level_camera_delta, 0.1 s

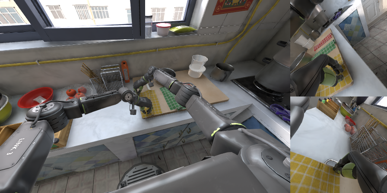R -51 561 534, -2 100 0, -100 -2 0, 0, tips 16 48 124, 25 48 125, 7 47 125, -10 43 56, -22 42 51. L 9 558 358, 4 100 1, -96 4 -27, 5, tips 15 -37 125, 25 -56 126, 7 -58 125, -10 -41 61, -21 -40 56. Base. Head -15 48. Camera 609, 0 75 67, 100 0 0

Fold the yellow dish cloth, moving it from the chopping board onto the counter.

R503497501500500502500t501511494i497494497m499496497r499498504l500499502 L496500500500500500517t500508500i499491500m500493500r500500501l500500502 B500500500 E499500
